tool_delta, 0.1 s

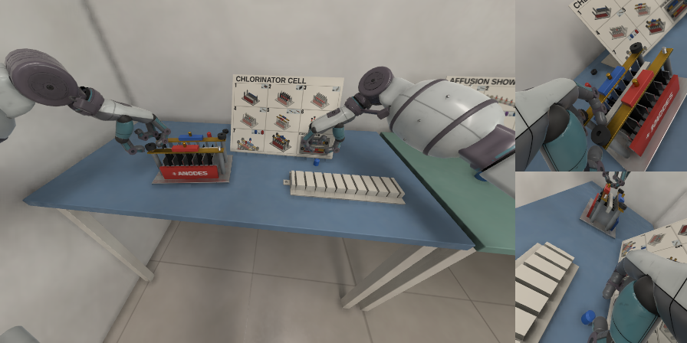R 227 358 530, 1 100 0, -99 0 17, 19, tips 25 31 133, 25 86 135, 9 54 93. L -340 300 462, 1 100 0, -45 0 -89, 13, tips 14 -35 134, 38 -80 135, 9 -56 87. Camera 414, 0 65 76, 100 0 0

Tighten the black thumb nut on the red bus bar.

R500500500t500500500i500500500m500500500 L500500500500500500504t512503499i489498500m500500500
